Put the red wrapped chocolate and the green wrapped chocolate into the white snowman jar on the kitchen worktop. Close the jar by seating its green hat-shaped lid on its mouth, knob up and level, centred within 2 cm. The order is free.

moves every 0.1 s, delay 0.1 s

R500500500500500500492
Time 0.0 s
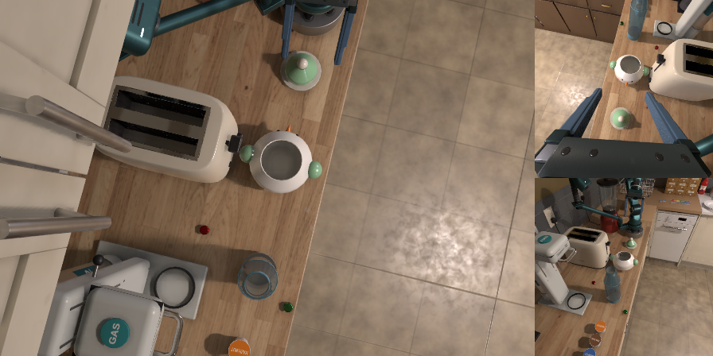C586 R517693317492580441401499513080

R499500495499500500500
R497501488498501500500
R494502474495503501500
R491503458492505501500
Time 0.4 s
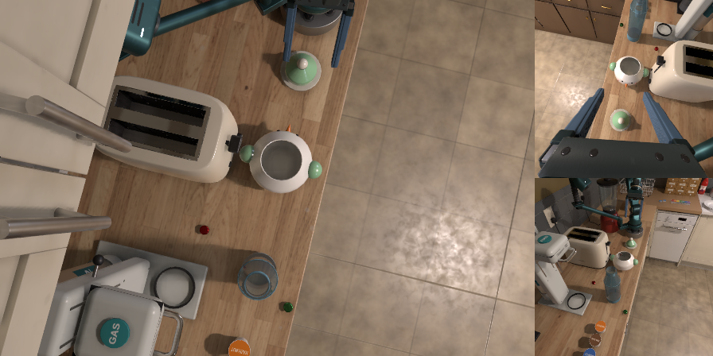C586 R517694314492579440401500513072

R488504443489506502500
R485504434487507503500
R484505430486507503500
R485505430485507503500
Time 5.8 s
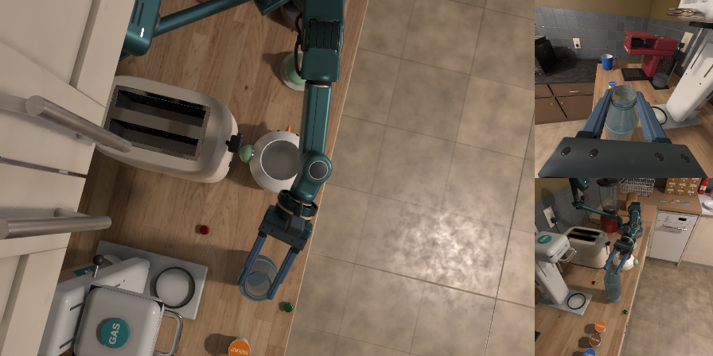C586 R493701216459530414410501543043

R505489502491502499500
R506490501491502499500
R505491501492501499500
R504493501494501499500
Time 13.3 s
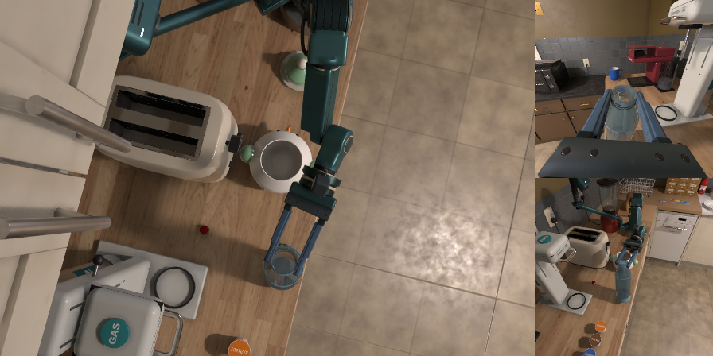C586 R504702225460514409410511541043

R489499486506500500500
R487500488507500501500
R484501489508500501500
R483502490508500501500
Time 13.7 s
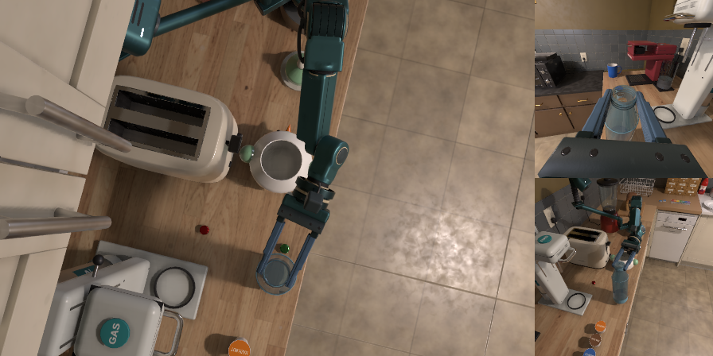C586 R501702221460519410410508542043

R483502491508500501500
R485503491508500501500
R487503493507500501500
R491502494505500501500
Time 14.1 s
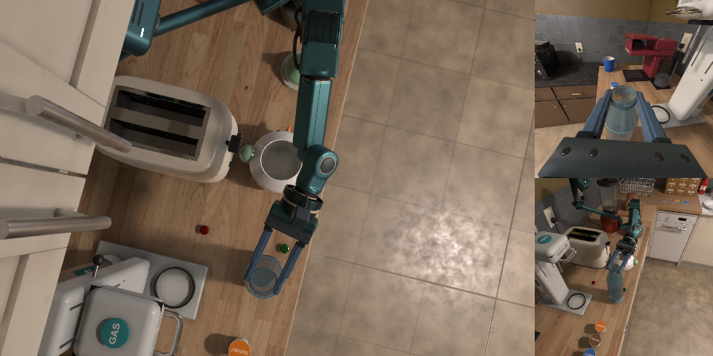C586 R495703218460528413410503543043

R494503496504500501500
R497504497
R498505497
R499504498501500500500
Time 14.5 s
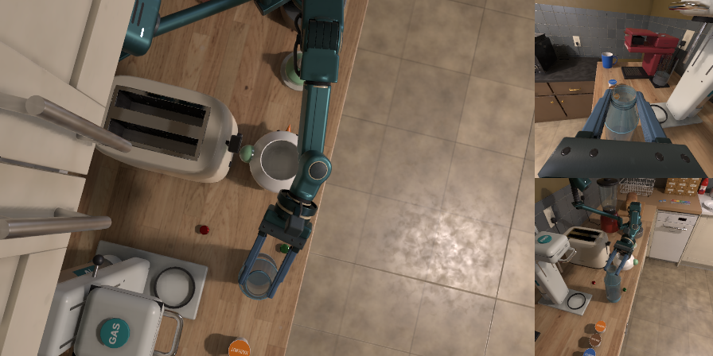C586 R493704216460532414410500543043

R499504499
hold
hold
hold
R500500500500500500517
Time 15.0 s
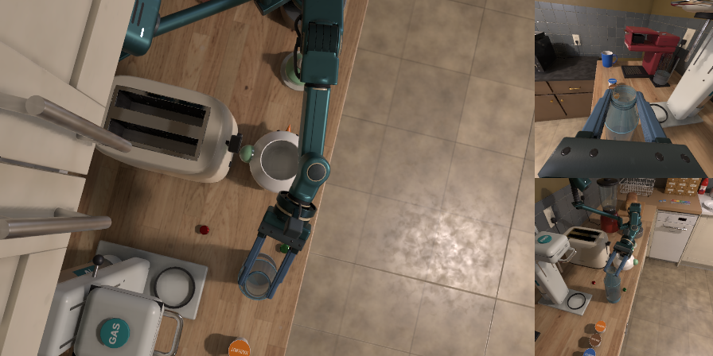C586 R493705216460532414410500543043

hold
hold
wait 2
R501499502
R503498506501500500500
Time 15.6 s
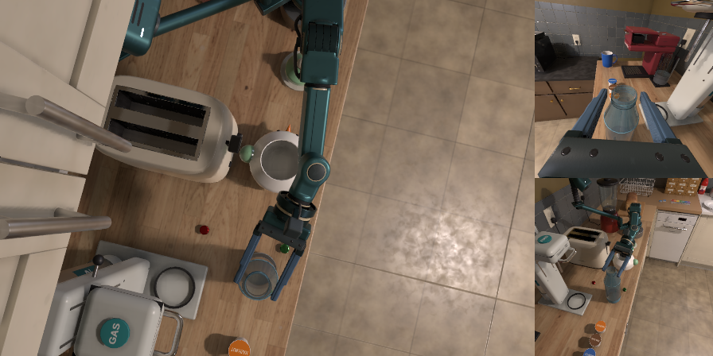C586 R493705216460532414410500543060

R507494515502500499500
R511492524504500498500
R516494532505501497500
R520501536507502497500
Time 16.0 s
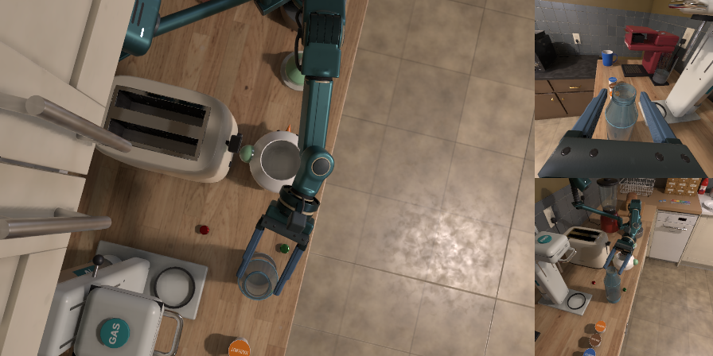C586 R495703219460534415410500543060

R521518532509505496500
R521536526511507495500
R520554518512509493500
R520564513513510493500
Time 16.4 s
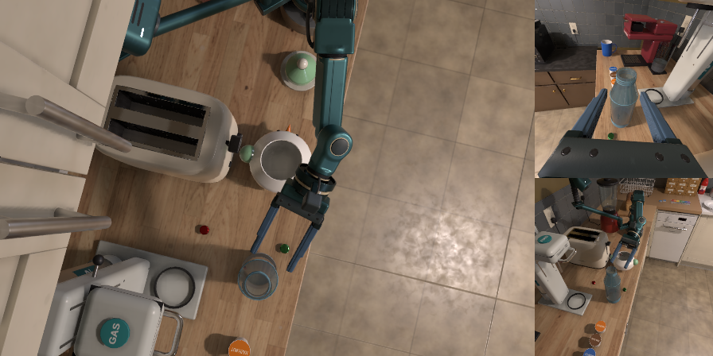C586 R500705229459541419411500545060

R519568510513511492500
R519568509512511492500
R517562508511510493500
R514552507509508494500
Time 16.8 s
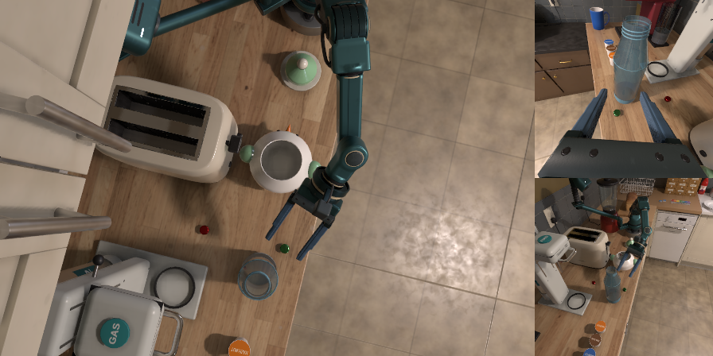C586 R507727233454557432417500556060

R510537505507505495500
R507523503504503497500
R503512501502502498500
hold
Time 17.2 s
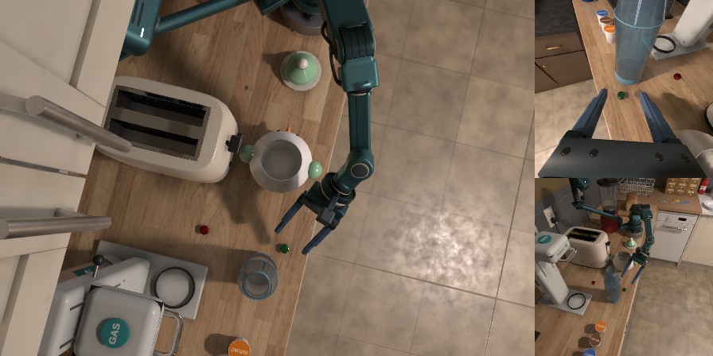C586 R511741235453565440422500562060

hold
hold
hold
R499504498500500500477
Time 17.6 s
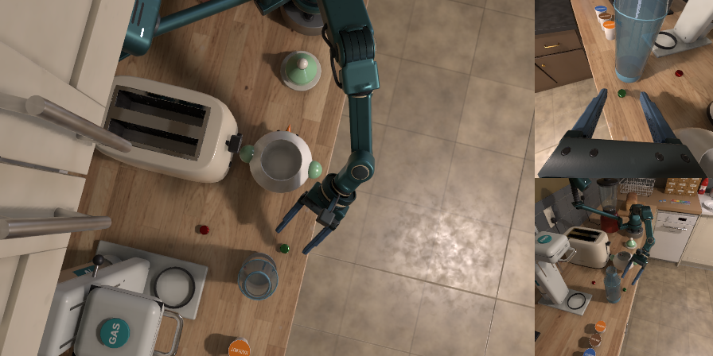C586 R511743235452565441422500563060

R497508495
R494516491
R492521487
R491524486
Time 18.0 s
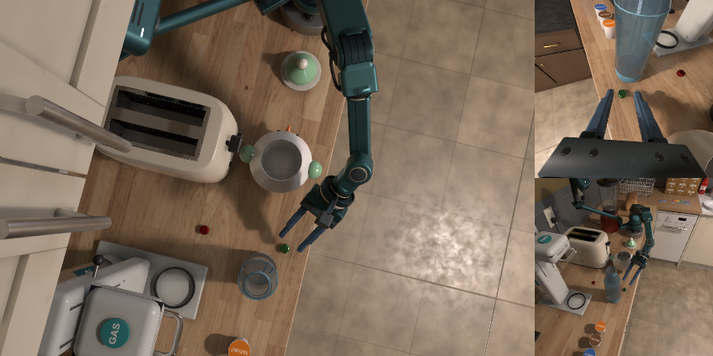C586 R511745234452565441422500563037

R491523487
R493519490
R495514493
R497508496
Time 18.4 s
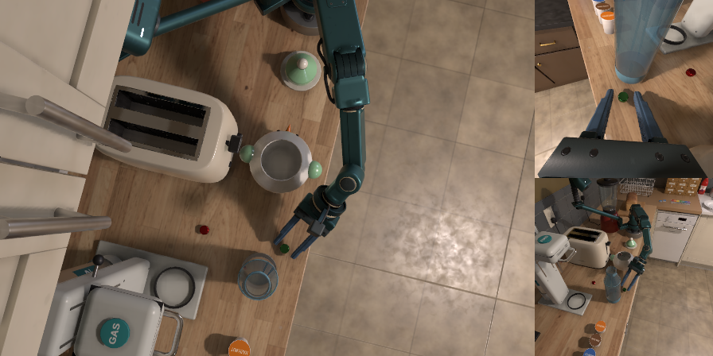C586 R508752230452565441422500563037

hold
hold
hold
hold
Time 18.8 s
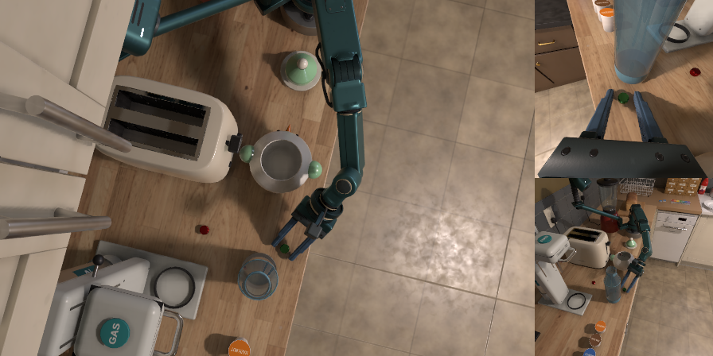C586 R507754229452565441422500563037

R500500500500500500497
hold
hold
R500500500500500500497
hold
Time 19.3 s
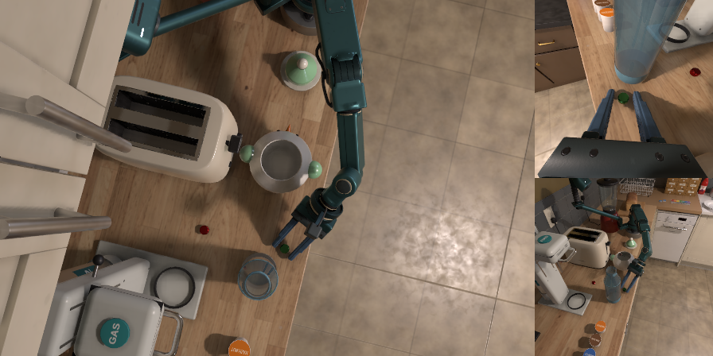C586 R507754229452565441422500563034

R500500500500500500497
hold
R500500500500500500497
hold
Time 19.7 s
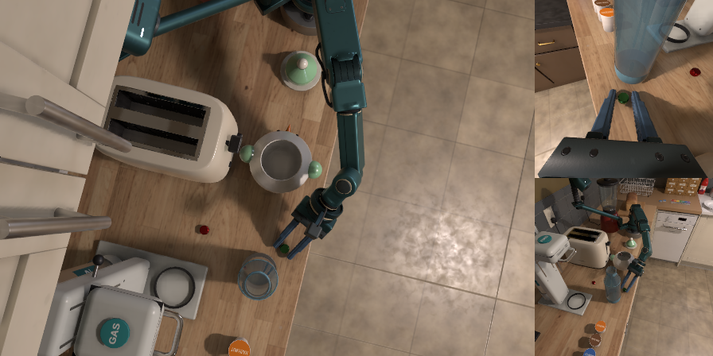C586 R507754229452565441422500563028

R500500500500500500497
hold
R500500500500500500497
hold
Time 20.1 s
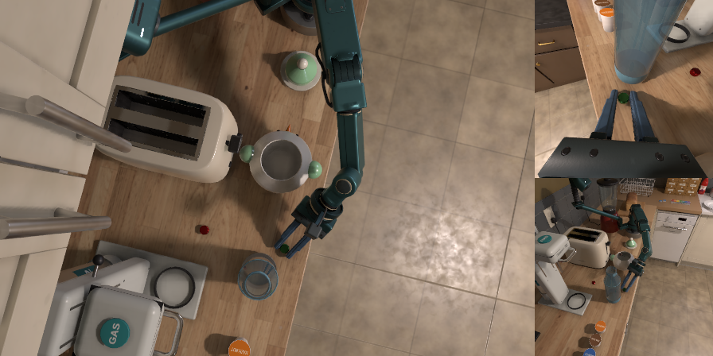C586 R507754229452565441422500563022

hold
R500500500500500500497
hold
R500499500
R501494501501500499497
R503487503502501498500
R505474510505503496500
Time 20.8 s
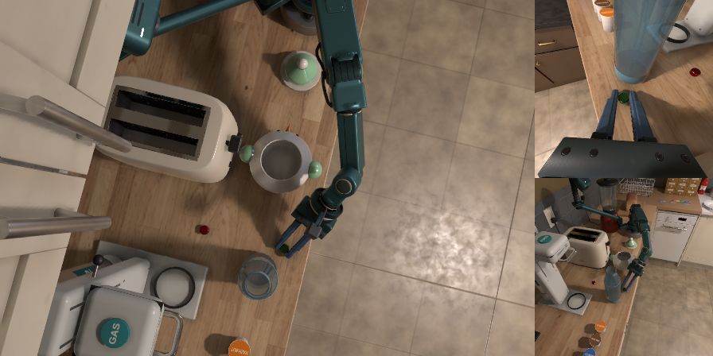C586 R507754229452566441422500563020

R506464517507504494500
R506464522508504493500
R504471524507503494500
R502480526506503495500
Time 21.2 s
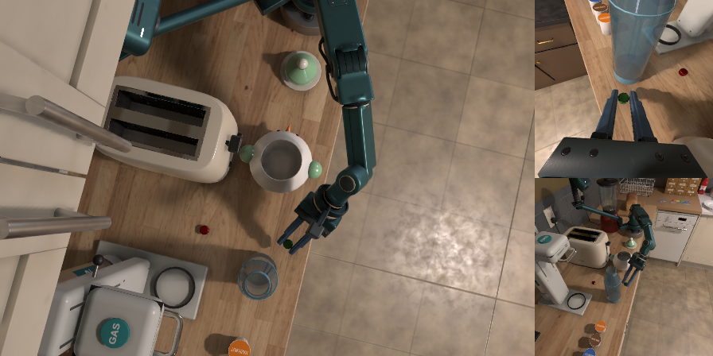C586 R509744233454571447424500566021

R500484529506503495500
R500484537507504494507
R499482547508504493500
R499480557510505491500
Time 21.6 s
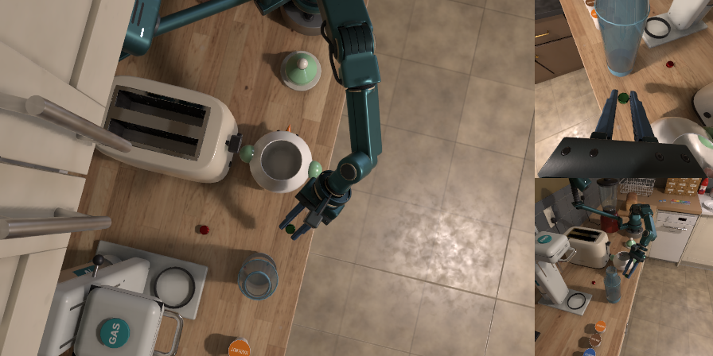C586 R509738241457578453427501568022

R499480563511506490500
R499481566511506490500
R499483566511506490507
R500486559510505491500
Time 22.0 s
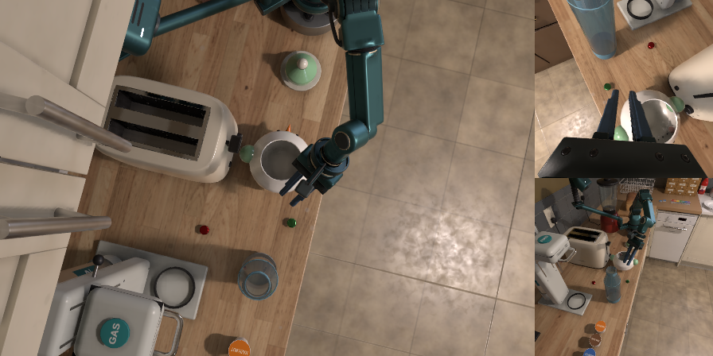C586 R509731260463586464430501572018

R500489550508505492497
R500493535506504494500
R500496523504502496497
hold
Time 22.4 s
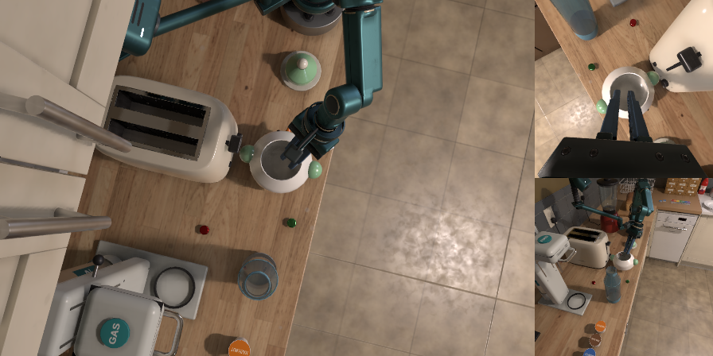C586 R509727277470592473434501575013

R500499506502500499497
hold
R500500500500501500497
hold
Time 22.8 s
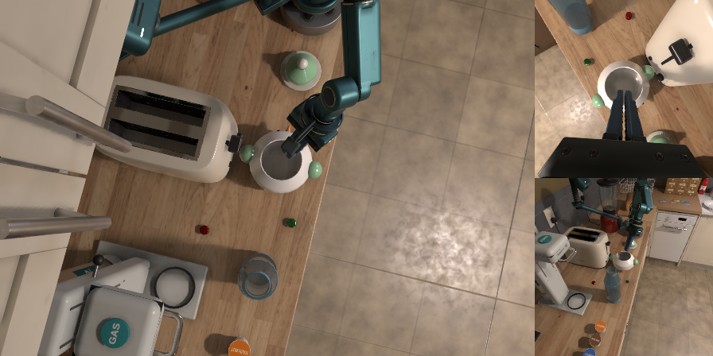C586 R509727280472593475435500576003

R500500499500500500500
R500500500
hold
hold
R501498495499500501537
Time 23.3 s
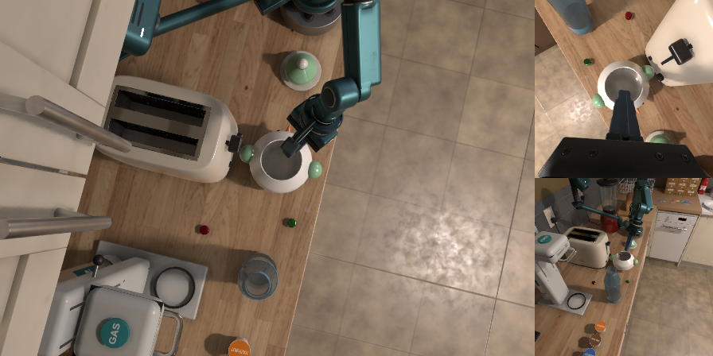C586 R509727280472593475435500576000

R502497487498500502500
R505494474497500504500
R508493463496500506500
R509494459495500506500
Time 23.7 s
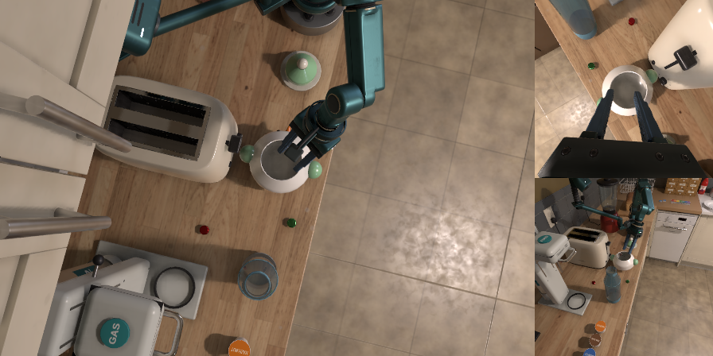C586 R510726275469591474435500576037

R509497459494500506500
R508505459494500506500
R509514459493500507500
R508527459492500509500
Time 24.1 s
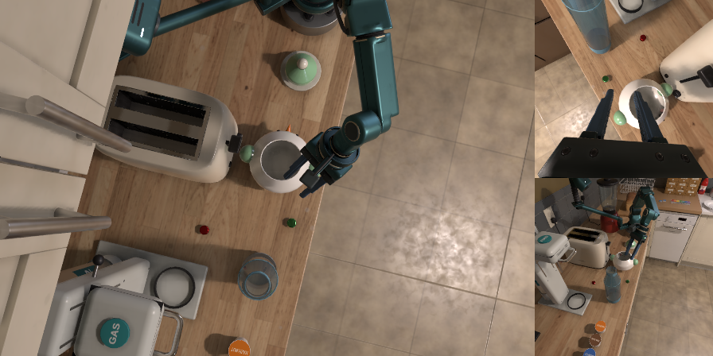C586 R512725264464588469435500576037

R508537461491500509500
R507540468492500508500
R506537475494500506500
R504527484495499504500
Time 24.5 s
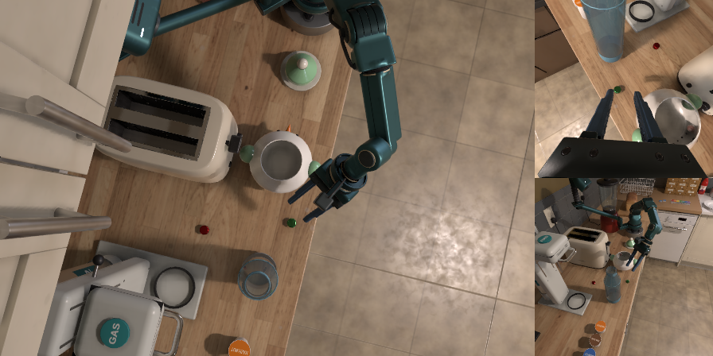C586 R515736250454581462436500577037

R503517490497499503500
R501509495
hold
hold
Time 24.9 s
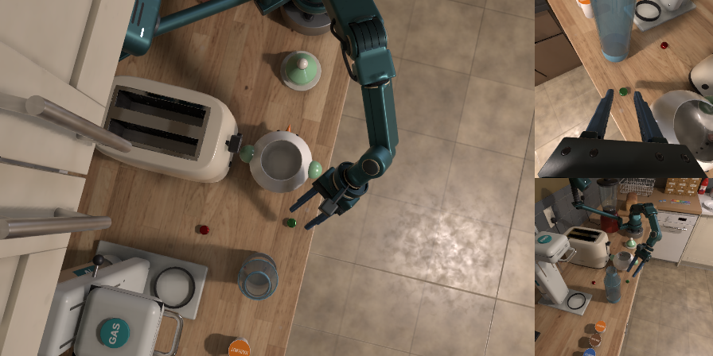C586 R516742247452578459435500576037

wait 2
R498504499
R496510497
R493519494
R491526492
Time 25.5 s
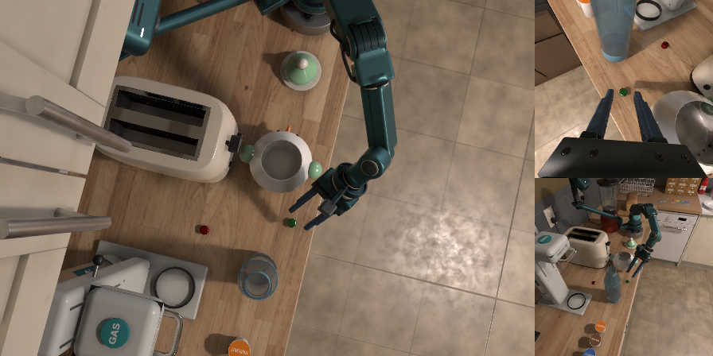C586 R515743247452578459435500576037

R490527491
R491524492
R493518494
R495513496
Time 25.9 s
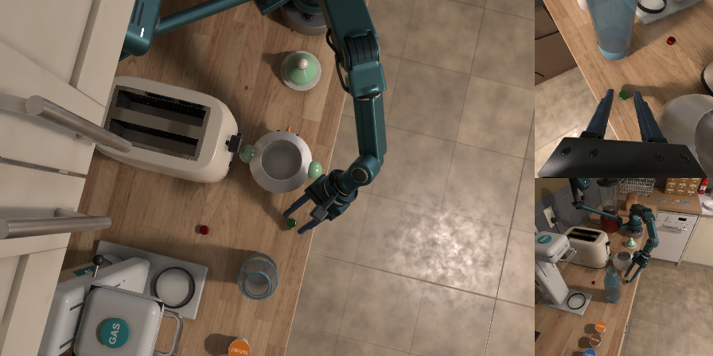C586 R512751244452578459435500576037

hold
hold
hold
hold
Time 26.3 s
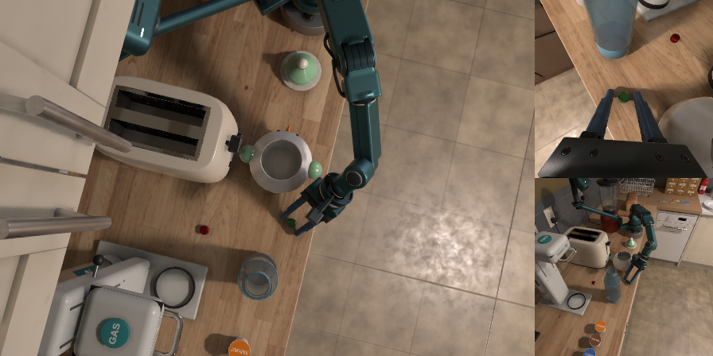C586 R511755243452578459435500576037

R500500500500500500497
hold
R500500500500500500497
hold
R500500500500500500497
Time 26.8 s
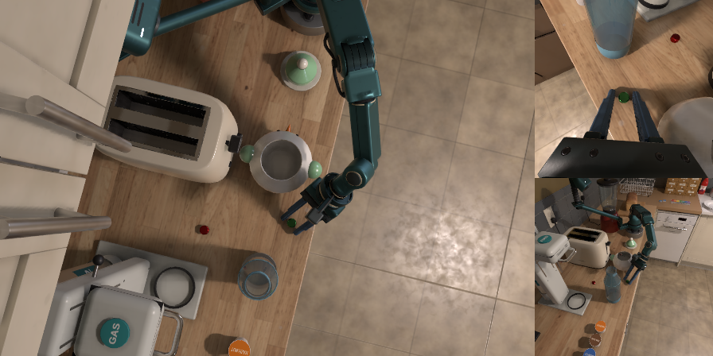C586 R511755243452578459435500576031

hold
R500500500500500500497
hold
R500500500500500500497
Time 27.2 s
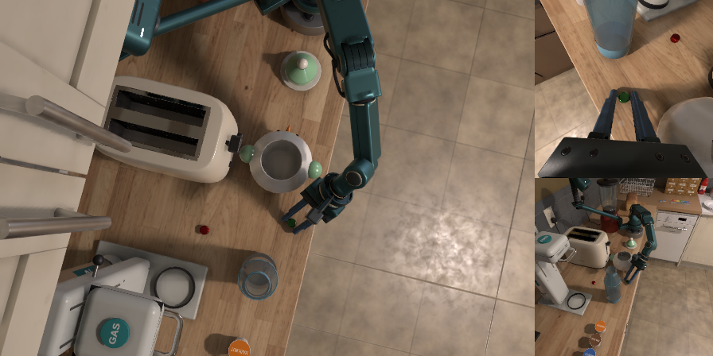C586 R511755243452578459435500576025

hold
R500500500500500500497
hold
R500499500500500500497
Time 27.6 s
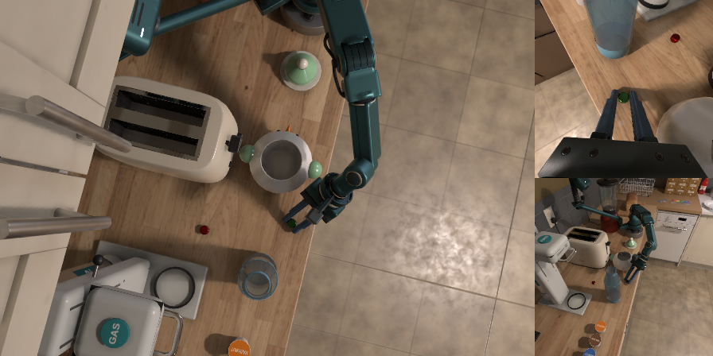C586 R511755243452578459435500576021

R501494501500500499500
R503487502501500498497
R504473506503500497500
R505461512505500495500
R504452522506500494500
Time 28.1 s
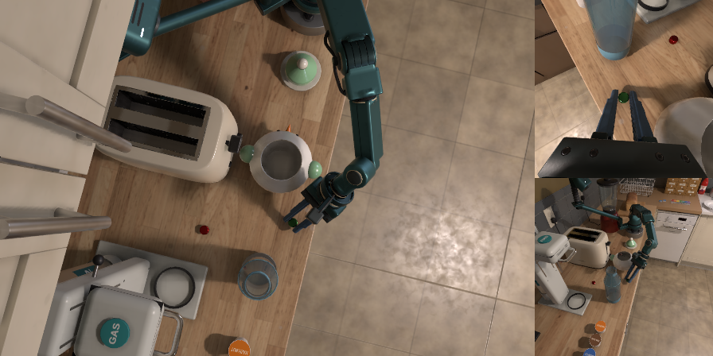C586 R512751244453579460435500576020

R501450532506500492500
R498454543507500492500
R495460552508500492500
R494469558508500492500
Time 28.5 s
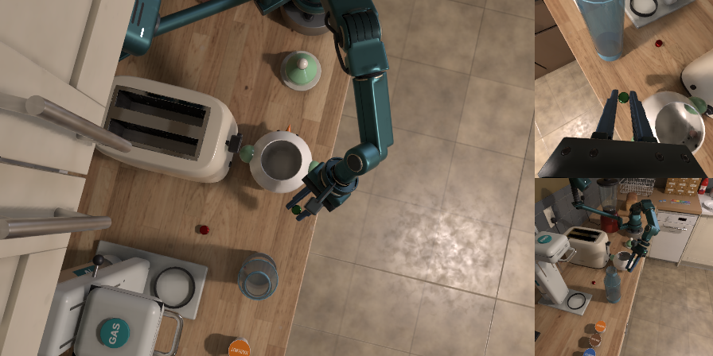C586 R512736252460585465435501576020

R493478561508500492500
R493487556507500493500
R494495548506500494500
R496499534505500496500
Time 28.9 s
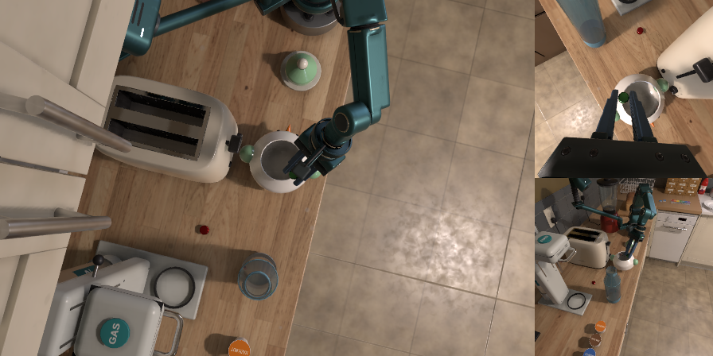C586 R511727268467590471434501576020

R497501522
hold
R499501505501501499500
hold
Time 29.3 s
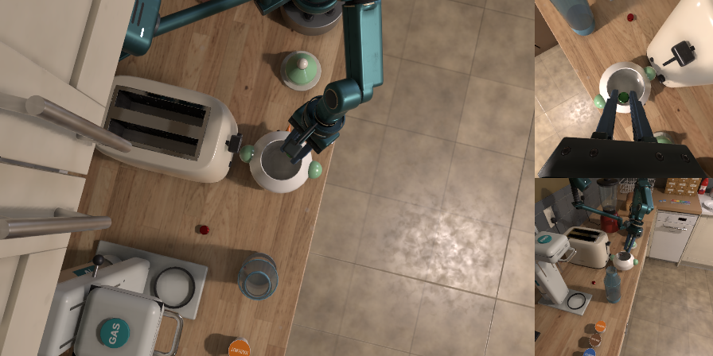C586 R509727279471592475434500575020

hold
hold
R498506499
R496513497
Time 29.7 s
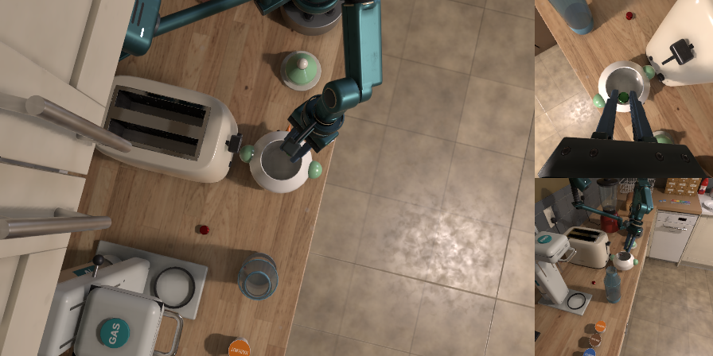C586 R509727280472593475435500576020

R493524494
R490533492
R488539490
R487542489
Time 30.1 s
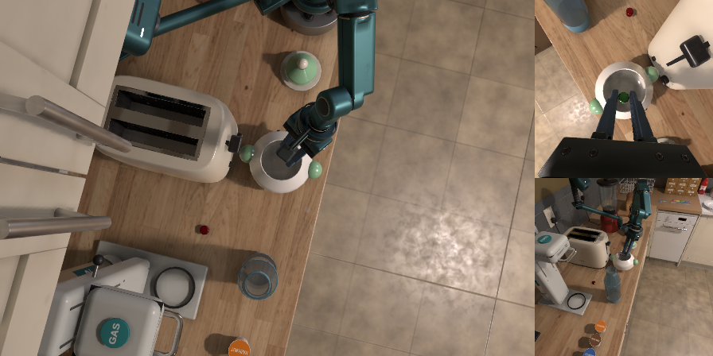C586 R507734278472593476435500576020

R488539489
R489535491
R491529492
R493523494
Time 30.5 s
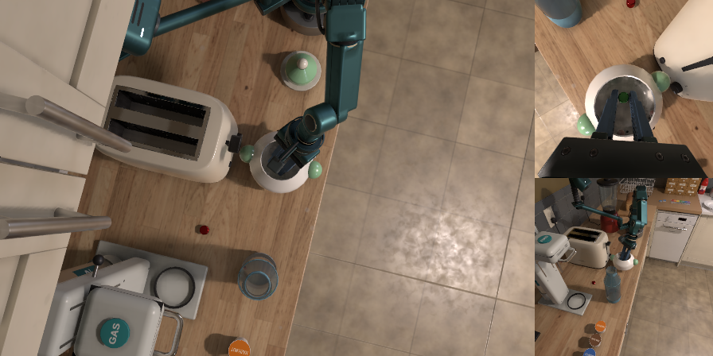C586 R503747274472593476435500576020

R495517495
R497511497
R498507498
R499503499
